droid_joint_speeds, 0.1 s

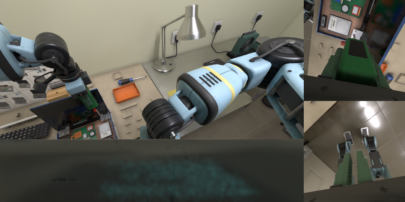R joints 100 13 -103 132 -100 81 -61, 228 -22 972, 1 0 -100, 0 -100 0, 11. L joints 123 54 -118 119 -83 75 0, 395 259 1032, 0 0 -100, 87 49 0, 42. Torso joints 503. Base. Head 0 54. Camera 106 0 1418, 58 0 -81, 0 -100 0

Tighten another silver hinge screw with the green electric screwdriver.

[0.00, 0.02, 0.00, 0.01, 0.00, -0.01, -0.01, 0.90, 0.13, 0.66, -0.05, 0.28, -0.13, 0.22, -0.41, 0.71, 0.000, 0.000, 0.000, 0.00, 0.00, 0.00]
